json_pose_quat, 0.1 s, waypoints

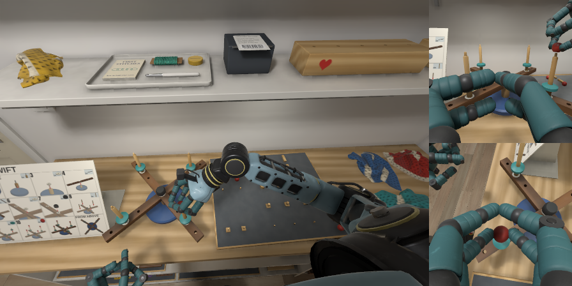R 380 -30 239, 14 72 -68, 98 -18 0, 0, tips 19 -7 128, 19 5 127, -19 17 131, -19 -16 131. L 320 135 192, 89 -43 16, -43 -90 0, 0, tips 1 0 133, 19 -13 105, -19 -13 106, -19 13 105. Base. Head -24 46. Camera 125 -33 724, 64 -28 -72, -41 -91 0
{"right": {"position": [0.380, -0.030, 0.239], "rotation": [0.253, -0.706, -0.587, -0.306], "gripper": 0.000, "thumb": [0.019, -0.007, 0.128], "index": [0.019, 0.005, 0.127], "middle": [-0.019, 0.017, 0.131], "ring": [-0.019, -0.016, 0.131]}, "left": {"position": [0.320, 0.135, 0.192], "rotation": [0.170, 0.632, -0.142, 0.743], "gripper": 0.000, "thumb": [0.001, 0.000, 0.133], "index": [0.019, -0.013, 0.105], "middle": [-0.019, -0.013, 0.106], "ring": [-0.019, 0.013, 0.105]}, "base": [0.000, 0.000, 0.000], "head": [-0.420, 0.799]}

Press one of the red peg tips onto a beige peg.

{"right": {"rotation": [0.252, -0.706, -0.586, -0.307], "thumb": [0.019, -0.005, 0.127], "index": [0.019, 0.000, 0.124], "middle": [-0.019, 0.000, 0.124], "ring": [-0.019, -0.001, 0.125]}, "left": {"position": [0.319, 0.134, 0.193], "rotation": [0.166, 0.636, -0.141, 0.741], "gripper": 0.001, "thumb": [0.001, -0.001, 0.132], "ring": [-0.019, 0.013, 0.106]}, "base": [0.001, 0.000, 0.000]}
